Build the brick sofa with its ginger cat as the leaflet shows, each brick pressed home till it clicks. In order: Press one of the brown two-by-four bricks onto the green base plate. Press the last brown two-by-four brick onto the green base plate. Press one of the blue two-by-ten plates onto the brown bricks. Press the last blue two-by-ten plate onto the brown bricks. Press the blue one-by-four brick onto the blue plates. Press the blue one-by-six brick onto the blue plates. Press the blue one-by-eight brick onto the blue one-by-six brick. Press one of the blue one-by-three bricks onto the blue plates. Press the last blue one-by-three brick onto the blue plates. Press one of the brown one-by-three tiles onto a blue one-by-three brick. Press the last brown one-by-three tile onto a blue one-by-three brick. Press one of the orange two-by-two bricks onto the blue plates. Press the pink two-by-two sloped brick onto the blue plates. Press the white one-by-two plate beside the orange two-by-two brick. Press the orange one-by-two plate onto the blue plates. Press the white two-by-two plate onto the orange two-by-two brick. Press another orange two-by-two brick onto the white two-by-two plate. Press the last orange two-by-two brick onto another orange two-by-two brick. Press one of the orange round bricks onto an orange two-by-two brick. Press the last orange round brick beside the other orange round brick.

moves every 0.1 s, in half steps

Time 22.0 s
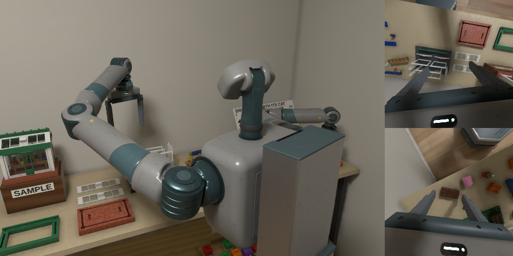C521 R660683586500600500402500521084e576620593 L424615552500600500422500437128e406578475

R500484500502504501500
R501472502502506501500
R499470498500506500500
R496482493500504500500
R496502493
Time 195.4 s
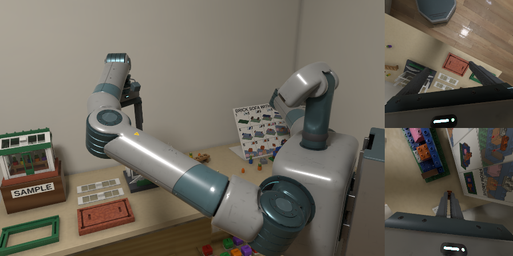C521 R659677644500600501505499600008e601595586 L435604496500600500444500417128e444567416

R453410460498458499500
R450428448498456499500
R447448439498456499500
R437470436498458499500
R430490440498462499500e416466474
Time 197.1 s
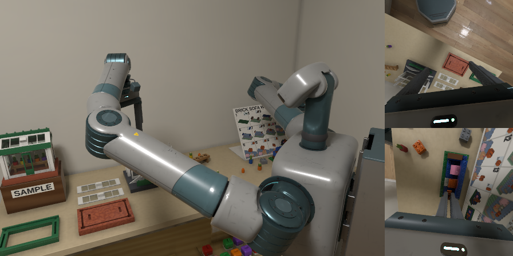C521 R639670628500600500460500592008e574580579 L435604496500600500444500417128e445567416

R497502497
R495510496
R495524496
R499534498
R501530498
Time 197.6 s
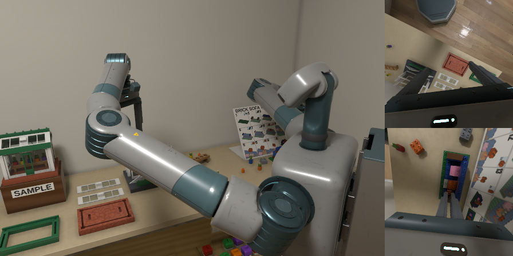C521 R638674628500600500460500592008e573582579 L435604496500600500444500417128e445567416

R502520499502502501500
R502506499
R504500499
R504496499
hold
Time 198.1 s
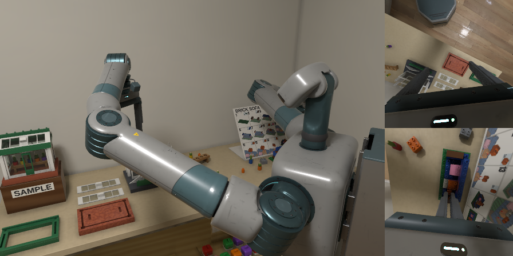C521 R639676628500600500461499592008e574584580 L435604496500600500444500417128e445567416

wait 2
R501498496
R501502496
R501508498
R501510498
R501510498
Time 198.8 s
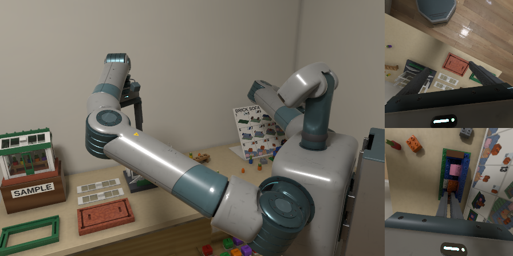C521 R639678628500600500461500592008e574585580 L435604496500600500444500417128e445567416

R501512496
R501512496
R501510496
R501504498
R501500498
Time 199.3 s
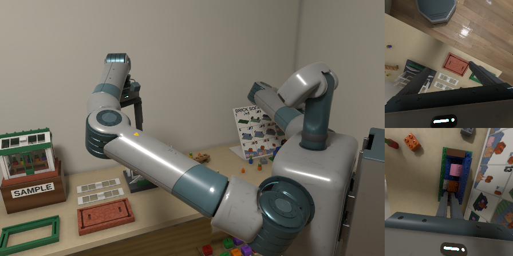C521 R639681628500600500461500592008e574586580 L435604496500600500444500417128e445567416

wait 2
R501498498
hold
R498500499
R499502498
R501502498
hold
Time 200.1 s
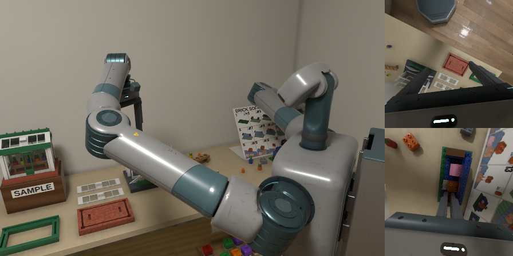C521 R639681628500600500461499592008e574587580 L435604496500600500444500417128e445567416

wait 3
R501498496500498500500
R499498496
hold
R499500496
R499504496
R499508496
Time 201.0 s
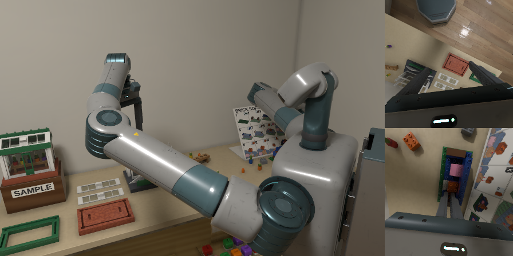C521 R639682628500600501460499592008e574587580 L435604496500600500444500417128e445567416

R499512496
R499514496e501510502
Re501508502
hold
R499506496
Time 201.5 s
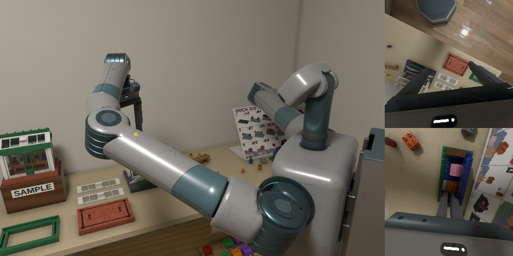C521 R639682628500600501460499592008e574587581 L435604495500600500444500417128e445567416

R499500496
hold
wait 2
R501496496500500500500
hold
R501496498
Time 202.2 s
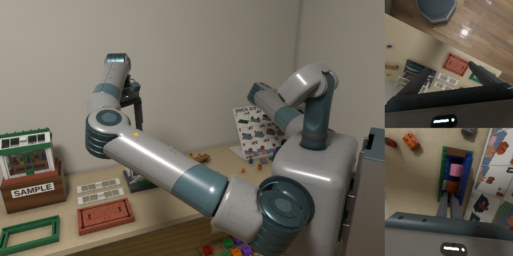C521 R639682628500600501460499592008e574587580 L435604496500600500444500417128e445567416

hold
R501496498500500500514
R501496498500500500507
hold
hold
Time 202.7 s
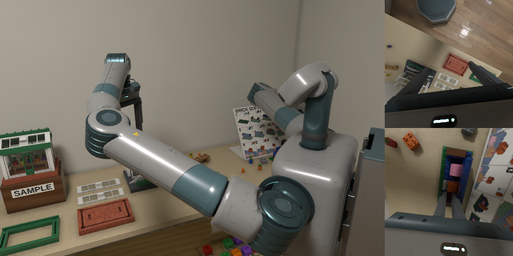C521 R639682628500600500460500592015e574587581 L435604496500600500444500417128e444567416

hold
R499484496
R499466496
R507440498
R521422500
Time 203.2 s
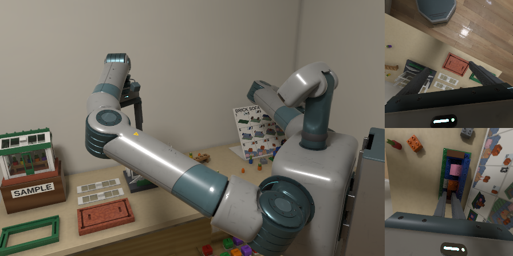C521 R639677628500600500460500592015e574585580 L435604496500600500444500417128e444567416

R553432503500498500500
R586458504500494500500e575486515
R610492506500488500500e600502522
R616514508500484500536
R616530510500480500500
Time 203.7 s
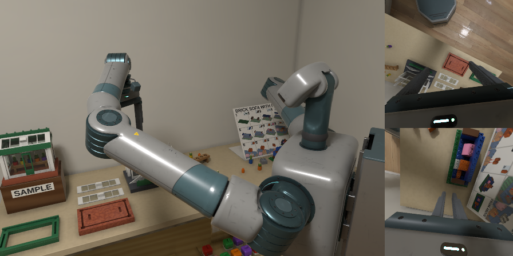C521 R660671630500600500453500588036e590582583 L435604496500600500444500417128e445567416

R611536511500480500500
R605536511500480500500
R595536510502484499500
R566538508502488499500
R536542504
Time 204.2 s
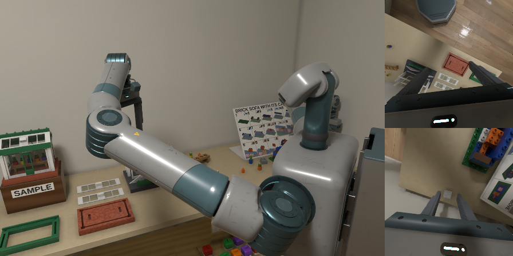C521 R680680633500600499442500582051e613591585 L435604496500600500444500417128e444567416

R512534501
R502522499e508508500
R501510496e504504501
Re500502500
hold
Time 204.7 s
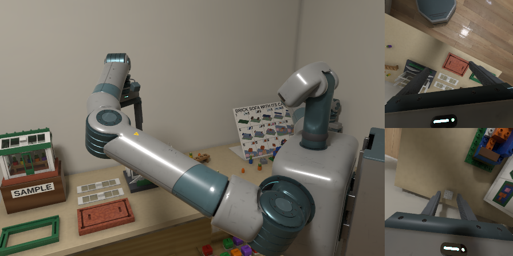C521 R681684633500600500442500581051e615593585 L435604496500600500444500417128e444567416

hold
hold
R502496499500506500500
R504498499500512500500
R506502500502514501500
R505508497502512501500
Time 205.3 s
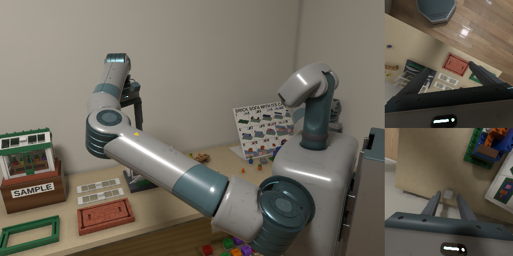C521 R682685633500600500447500585051e615594585 L435604496500600500444500417128e444567416

R503516497
R501522498500504500500
R501526498
R501524498
R501518498
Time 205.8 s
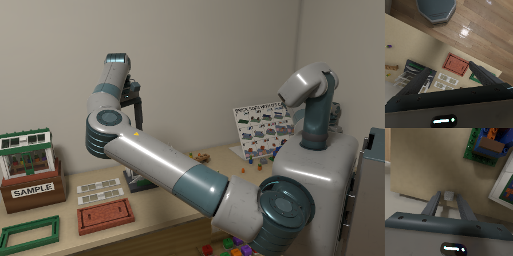C521 R682690633500600500450500586051e616597585 L435604496500600500444500417128e444567416

R501512498
hold
hold
hold
R501498496500500500460
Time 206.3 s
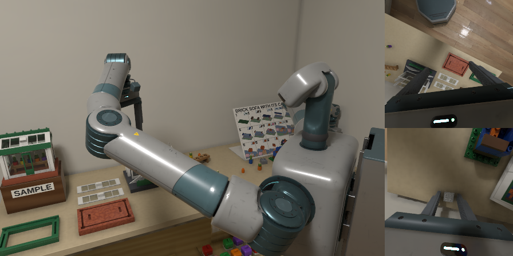C521 R682692633500600500450500586051e617598586 L435604496500600500444500417128e444567416

R501498496500500500460
R501498498500500500460
R499496498500500500490
R499496498500500500490
R501496496500500500490
hold
R501498498
hold
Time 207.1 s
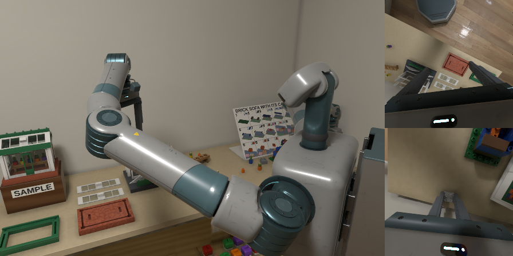C521 R682692633500600500450500586031e617598586 L435604496500600500444500417128e444567416

hold
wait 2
R499476496
R493452494502496501500e485474500
R468428489502484501500e461448499
R440416483500470500500
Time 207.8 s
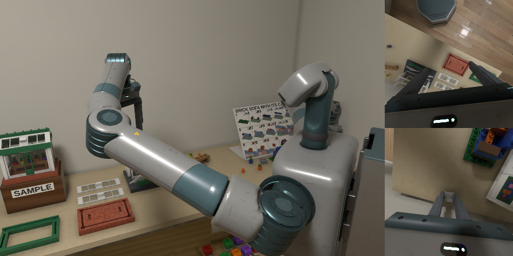C521 R680685633500600501447499585031e614593585 L435604496500600500444500417128e444567416

R423412478498460499500
R420418475498456499500
R429432480498454499500
R440444483498454499500
R452458486498454501500e458462486
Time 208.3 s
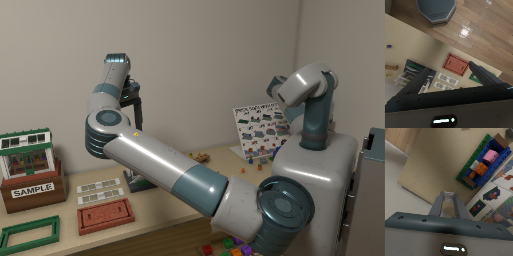C521 R664669629500600501422500562031e596580583 L435604496500600500444500417128e444567416

R460468489499456502500e468466487
R465478492499456502500e476474489
R468484495500456500500e476480491
R472490496500456500500e479484492
R471492498500456500500e479486492
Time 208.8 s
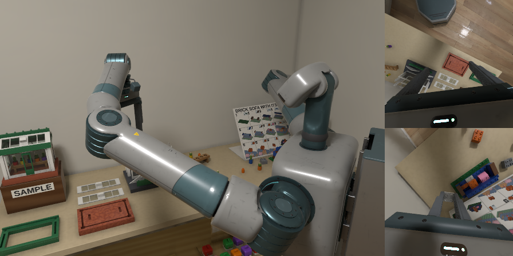C521 R656664628500600500405500532031e590573580 L435604496500600500444500417128e445567416

R468496495500456500500e477486492
R462498495500454500500e474486490
R456500494500454500500e468486489
R450502494500456500500e464488488
R444504492500456500500e460488487
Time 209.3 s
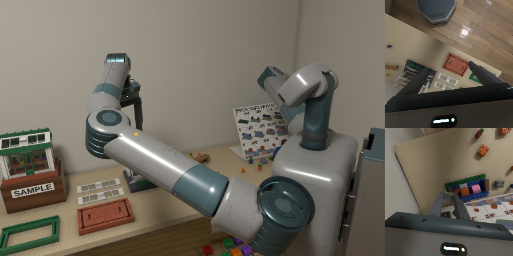C521 R647664627500600500400500497031e584569578 L435604496500600500444500417128e445567416

R440506493500456500500e458488486
R438508493500458500500e458490486
R440512493500460500500e460494487
R452518493500468500500e469500491
R466520495500478500500
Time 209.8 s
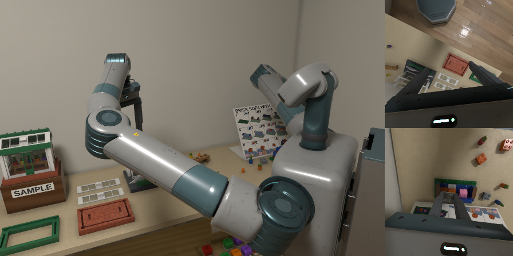C521 R633667626500600500406500465031e575566574 L435604496500600500444500417128e445567416

R483520495
R495516496500496500500
hold
R501502498
hold
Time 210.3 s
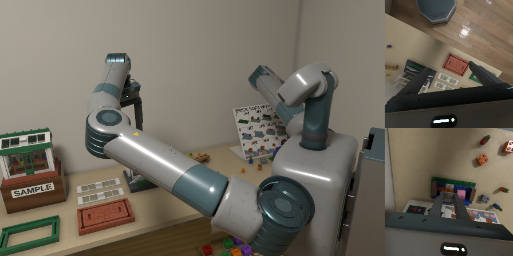C521 R631671626500600500408500461031e574567575 L435604496500600500444500417128e445567416

hold
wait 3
R502500494
R503504490
R503520490
R502536494
